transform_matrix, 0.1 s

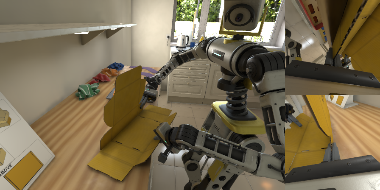R 440 -98 55, 45 77 -46, 89 -44 12, 2. L 367 157 31, 34 -71 -62, 63 -32 71, 3. Base. Camera 448 740 487, -2 -92 -40, -100 1 2
right matrix: 0.114 0.888 0.445 0.440 0.458 -0.444 0.770 -0.098 0.882 0.117 -0.457 0.055; gripper: 0.002
left matrix: 0.699 0.632 0.336 0.367 0.628 -0.317 -0.710 0.157 -0.342 0.708 -0.618 0.031; gripper: 0.003
base: 0.000 0.000 0.000

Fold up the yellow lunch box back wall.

right matrix: 0.129 0.890 0.438 0.441 0.441 -0.447 0.779 -0.096 0.888 0.093 -0.450 0.055; gripper: 0.000
left matrix: 0.685 0.666 0.296 0.368 0.630 -0.338 -0.699 0.157 -0.365 0.665 -0.651 0.033; gripper: 0.000
